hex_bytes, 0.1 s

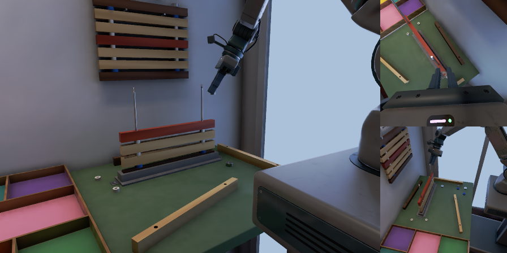R 75 62 878, -50 87 -1, -4 -1 100, 15. Base. Camera 315, 0 21 98, 100 1 0

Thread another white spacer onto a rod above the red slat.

8CB7CB79F8677FF746E5D800800800
